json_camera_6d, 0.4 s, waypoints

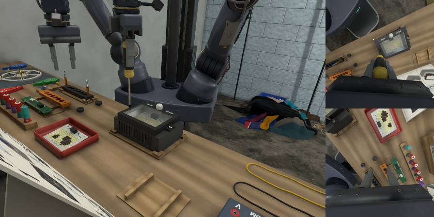R -315 -138 698, -5 90 44, -89 16 -43, 39. L -96 -134 608, -5 90 43, 40 42 -82, 29. Base. Camera 1163, 5 -90 -43
{"right": {"position": [-0.315, -0.138, 0.698], "rotation": [0.459, 0.407, -0.789, -0.887, 0.164, -0.432], "gripper": 0.039}, "left": {"position": [-0.096, -0.134, 0.608], "rotation": [0.917, -0.134, 0.375, 0.395, 0.416, -0.819], "gripper": 0.029}, "base": [0.000, 0.000, 0.000]}

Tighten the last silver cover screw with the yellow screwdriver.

{"right": {"position": [-0.315, -0.139, 0.698], "rotation": [0.459, 0.407, -0.790, -0.887, 0.163, -0.432], "gripper": 0.039}, "left": {"position": [-0.094, -0.138, 0.607], "rotation": [0.352, -0.391, 0.850, 0.935, 0.190, -0.300], "gripper": 0.000}, "base": [0.000, 0.000, 0.000]}
